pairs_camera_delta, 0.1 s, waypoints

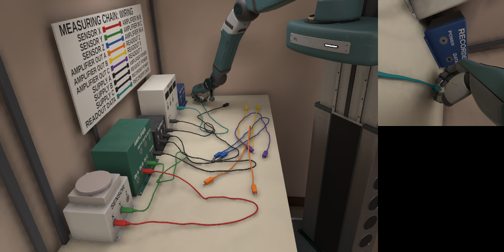R 67 -140 1527, 19 49 85, -90 -27 35, 20, tips 14 32 122, 23 66 124, 6 67 124. Base. Camera 567, -9 -89 -44

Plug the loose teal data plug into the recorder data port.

position x=+0 y=+1 z=+0 rotation rx=+0.3 ry=-0.3 rz=-0.3 grip=+8 thumb thumb_x=+1 thumb_y=-7 thumb_z=+2 index index_x=+1 index_y=+2 index_z=+2 middle middle_x=+0 middle_y=+2 middle_z=+2 | base forward=+0 left=+0 turn_left=+0.0
